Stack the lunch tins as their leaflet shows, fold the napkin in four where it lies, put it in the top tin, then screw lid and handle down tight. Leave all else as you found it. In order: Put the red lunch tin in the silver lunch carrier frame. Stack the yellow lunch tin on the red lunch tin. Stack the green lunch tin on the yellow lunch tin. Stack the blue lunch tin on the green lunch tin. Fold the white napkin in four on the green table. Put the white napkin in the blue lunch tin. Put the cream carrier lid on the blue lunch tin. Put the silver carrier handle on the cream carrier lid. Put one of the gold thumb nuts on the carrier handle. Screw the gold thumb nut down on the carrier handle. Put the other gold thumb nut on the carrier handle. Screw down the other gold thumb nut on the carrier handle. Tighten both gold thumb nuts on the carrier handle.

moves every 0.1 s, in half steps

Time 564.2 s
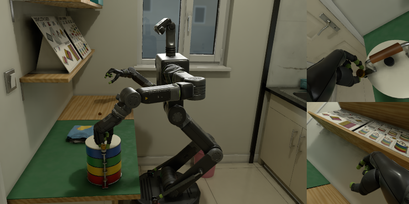C518 R419617730438557446457418462026t515518624i515575625m507543574r490540566l478539559e521649759 L455625485499600500593501537001t503465625i528441626m507456570r490459562l478460556e548574526

Lt496500500i503500500
Lt495502500i505497500
L498500502t497504500i502496500
Lt504507500i497493500
Lt511509500i489492500
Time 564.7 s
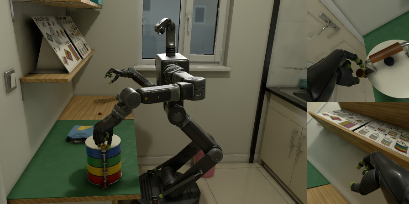C518 R419617730438557446457418462026t515518624i515575625m507543574r490540566l478539559e521649759 L455626485499600500593501537009t501469625i529435626m507456570r490459562l478460556e548574526

Lt516508500i485493500
Lt513503500i488498500
Lt507496499i494504499
Lt502489498i499511498
Lt501486497i501514497
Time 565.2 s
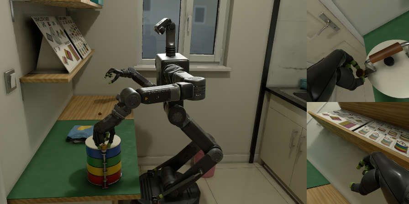C518 R419617730438557446457418462026t515518624i515575625m507543574r490540566l478539559e521649759 L455626485499600500593501537011t516471624i515435625m507456570r490459562l478460556e548574526

Lt498488497i502512497
hold
Lt497488497i503512497
Lt496487497i504512497
Lt496486497i505513496
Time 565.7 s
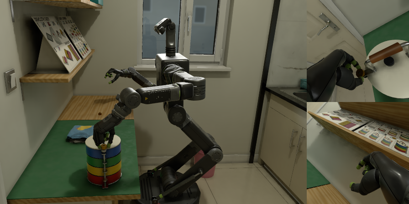C518 R419617730438557446457418462026t515518624i515575625m507543574r490540566l478539559e521649759 L455626485499600500593501537009t511470624i518436625m507456570r490459562l478460556e548574526

Lt496485497i505513496
Lt498484498i504514497
Lt499484498i502514497
Li500514497
Lt496499500i503502500
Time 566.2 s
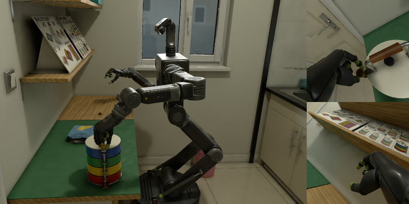C518 R419617730438557446457418462026t515518624i515575625m507543574r490540566l478539559e521649759 L455625485499600500593501537001t502464624i528441626m507456570r490459562l478460556e548574526

Lt495502500i504498500
Lt496503500
Lt501505500i499494500
Lt509508500i492492500
Lt515508500i486492500
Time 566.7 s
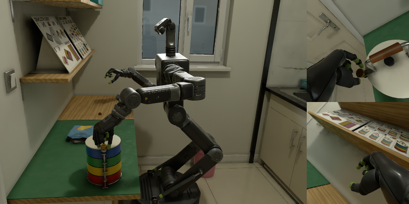C518 R419617730438557446457418462026t515518624i515575625m507543574r490540566l478539559e521649759 L455626485499600500593501537011t504471625i526433626m507456570r490459562l478460556e548574526

Lt515506500i486495500
Lt510500499i492502499
Lt504492498i498509498
Lt501487497i501514497
Lt498487498i502513498
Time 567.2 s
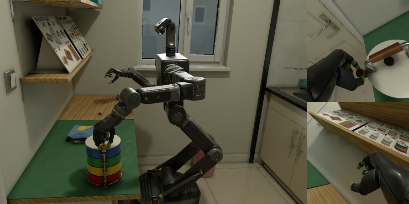C518 R419617730438557446457418462026t515518624i515575625m507543574r490540566l478539559e521649759 L455626485499600500593501537010t516471624i515435625m507456570r490459562l478460556e548574526

Lt498488498
Lt497488497i503511497
Lt497487497i504512496
Lt496486497i504512496
Lt496485497i504513496
Lt497485497i503513496
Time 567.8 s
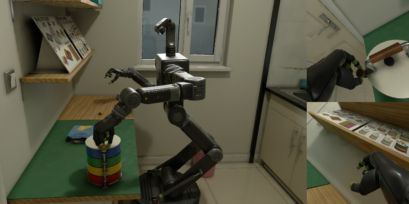C518 R419617730438557446457418462026t515518624i515575625m507543574r490540566l478539559e521649759 L455625485499600500593501537008t509469625i521437625m507456570r490459562l478460556e548574526

Lt499484498i503514497
Lt501485498i501514497
Lt496497500i503503500
Lt495501500i503499500
Lt495503500i504498500
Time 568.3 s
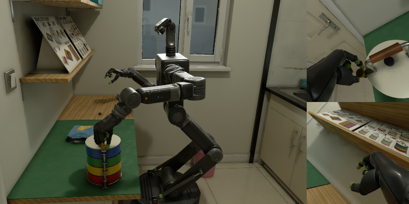C518 R419617730438557446457418462026t515518624i515575625m507543574r490540566l478539559e521649759 L455625485499600500593501537002t500465625i529440626m507456570r490459562l478460556e548574526

Lt499504500i502496500
Lt506507500i495493500
Lt513508500i488492500
Lt516507500i485494500
Lt512502499i489499499
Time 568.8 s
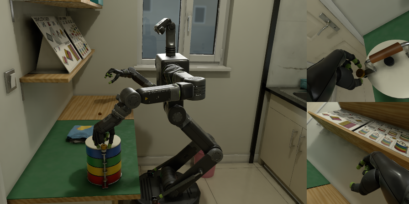C518 R419617730438557446457418462026t515518624i515575625m507543574r490540566l478539559e521649759 L455626485499600500593501537015t510474625i520431626m507456570r490459562l478460556e548574526

Lt506495499i495506499
Lt502488498i500512498
Lt501486497i502513497
Lt498488497i502512497
Lt497488497
Lt496488497i503512497
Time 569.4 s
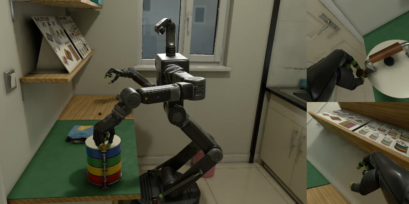C518 R419617730438557446457418462026t515518624i515575625m507543574r490540566l478539559e521649759 L455626485499600500593501537010t515470624i516436625m507456570r490459562l478460556e548574526

Lt496487497i504512497
Lt496486497i505513496
Lt497485497i505513496
Lt498484498i503514497
Li501514497
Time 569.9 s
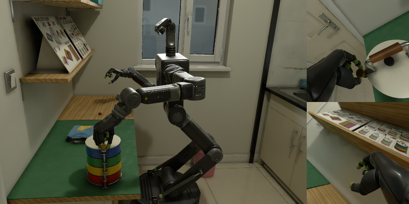C518 R419617730438557446457418462026t515518624i515575625m507543574r490540566l478539559e521649759 L455626485499600500593501537006t507468624i524438625m507456570r490459562l478460556e548574526

Lt501485498
Lt496499500i504501500
Lt495502500i505499500
Lt497504500i504497500
Lt502506500i498494500
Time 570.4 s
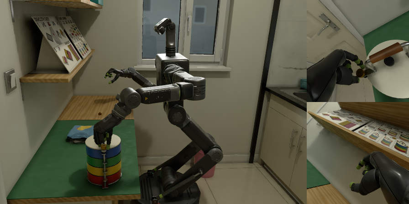C518 R419617730438557446457418462026t515518624i515575625m507543574r490540566l478539559e521649759 L455626485499600500593501537004t499466625i532439626m507456570r490459562l478460556e548574526

Lt510508500i491492500
Lt515508500i485493500
Lt514504499i487497499
Lt508498499i492503499
Lt503491498i498509498
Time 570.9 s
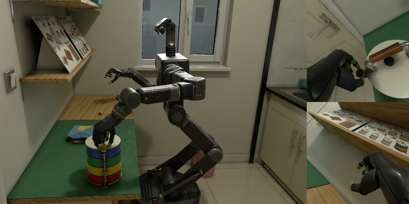C518 R419617730438557446457418462026t515518624i515575625m507543574r490540566l478539559e521649759 L455626485499600500593501537015t516473624i515432625m507456570r490459562l478460556e548574526

Lt501487498i501513498
Lt498488498i502512498
hold
Lt497488497i503512497
L498500502t496487497i504512496
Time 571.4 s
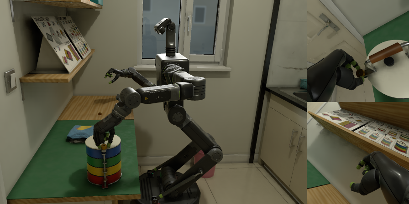C518 R419617730438557446457418462026t515518624i515575625m507543574r490540566l478539559e521649759 L455625485499600500593501537010t514470625i516436626m507456570r490459562l478460556e548574526

Li505512496
Lt496485497i505513496
Lt498485498i504514497
Lt499484498i502514497
hold
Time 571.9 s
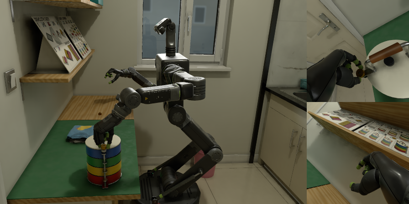C518 R419617730438557446457418462026t515518624i515575625m507543574r490540566l478539559e521649759 L455625485499600500593501537004t504466625i526439626m507456570r490459562l478460556e548574526

Lt496498500i503502500
Lt495501500i504499500
Lt496502500i505498500
Lt500505500i501495500
Lt507507500i494493500
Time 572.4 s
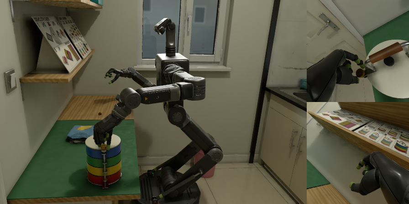C518 R419617730438557446457418462026t515518624i515575625m507543574r490540566l478539559e521649759 L455626485499600500593501537005t498467625i532438626m507456570r490459562l478460556e548574526

Lt514509500i487492500
Lt516507500i485494500
Lt511501499i490500499
Lt505493498i496507498
Lt501487498i500513498
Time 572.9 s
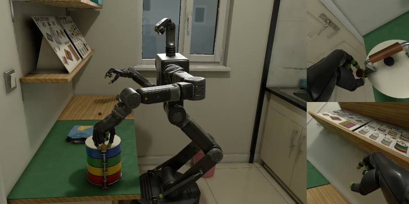C518 R419617730438557446457418462026t515518624i515575625m507543574r490540566l478539559e521649759 L455626485499600500593501537013t516472624i515433625m507456570r490459562l478460556e548574526

Lt501487498i502513498
Lt497488498
Li503511497
Lt496488497i503512497
Lt496487497i504512496
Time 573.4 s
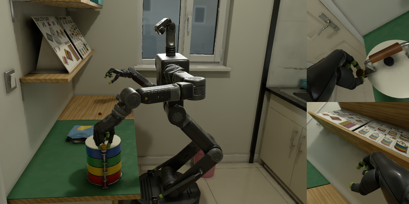C518 R419617730438557446457418462026t515518624i515575625m507543574r490540566l478539559e521649759 L455626485499600500593501537010t514470625i516436625m507456570r490459562l478460556e548574526

Lt496486497i505513496
Lt497485497i505513496
Lt498484498i503514497
Lt500484498i501514497
hold
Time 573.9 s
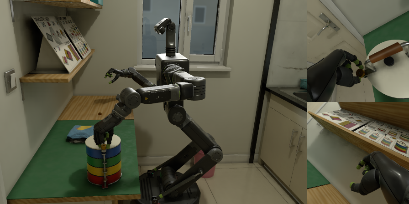C518 R419617730438557446457418462026t515518624i515575625m507543574r490540566l478539559e521649759 L455626485499600500593501537002t503465625i527440626m507456570r490459562l478460556e548574526

Lt496500500i503500500
Lt495503500i504497500
Lt497504500i502496500
Lt504507500i497493500
Lt511508500i489492500
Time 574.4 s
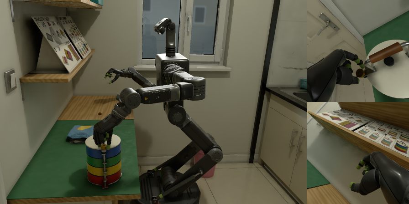C518 R419617730438557446457418462026t515518624i515575625m507543574r490540566l478539559e521649759 L455626485499600500593501537006t499468625i530437626m507456570r490459562l478460556e548574526

Lt516508500i485493500
Lt513503499i488498499
Lt507497499i494504499
Lt503489498i500511498
Lt501486498i502514498
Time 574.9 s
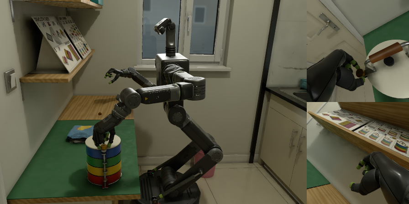C518 R419617730438557446457418462026t515518624i515575625m507543574r490540566l478539559e521649759 L455626485499600500593501537012t516472624i515434625m507456570r490459562l478460556e548574526

Lt498488497
Li502512497
Lt497488497i503512497
Lt496487497i504512496
Lt496486497i505513496
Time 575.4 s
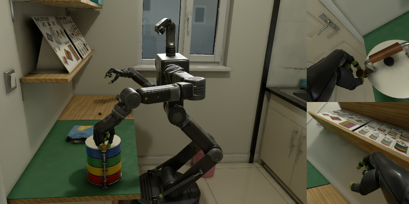C518 R419617730438557446457418462026t515518624i515575625m507543574r490540566l478539559e521649759 L455626485499600500593501537010t513470624i517436626m507456570r490459562l478460556e548574526

Lt496485497i504513496
Lt498484498i503514497
hold
Lt502485498i500513496
Lt496498500i503502500
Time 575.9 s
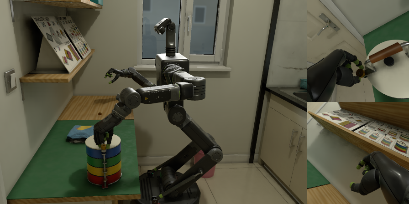C518 R419617730438557446457418462026t515518624i515575625m507543574r490540566l478539559e521649759 L455626485499600500593501537002t503465625i527440626m507456570r490459562l478460556e548574526

Lt495501500i505499500
Lt496503500i504497500
Lt501506500i499494500
Lt509508500i492492500
Lt515508500i486492500
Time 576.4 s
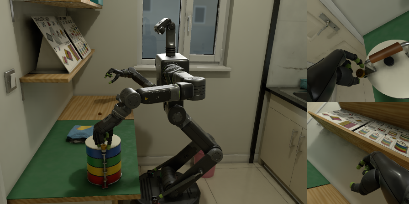C518 R419617730438557446457418462026t515518624i515575625m507543574r490540566l478539559e521649759 L455626485499600500593501537009t502469625i528435626m507456570r490459562l478460556e548574526

Lt515506500i486495500
Lt509500499i491502499
Lt504492498i497509498
Lt501487497i501514497
Lt498487498i502513498
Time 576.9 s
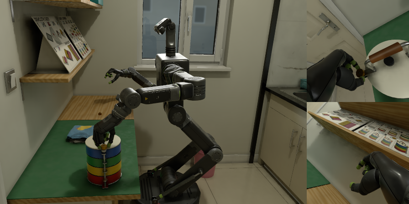C518 R419617730438557446457418462026t515518624i515575625m507543574r490540566l478539559e521649759 L455626485499600500593501537011t516471624i515435625m507456570r490459562l478460556e548574526

hold
Lt497488497i503511497
Lt497487497i504512497
Lt496487497i505512496
Lt496485497i505513496
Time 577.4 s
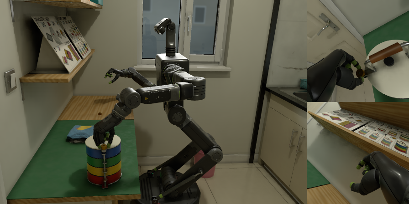C518 R419617730438557446457418462026t515518624i515575625m507543574r490540566l478539559e521649759 L455626485499600500593501537009t511470625i519436626m507456570r490459562l478460556e548574526

Lt497485497i504514496
Lt499484498
Lt501485498i500514497
Lt496497500i503503500
Lt495500500i504500500
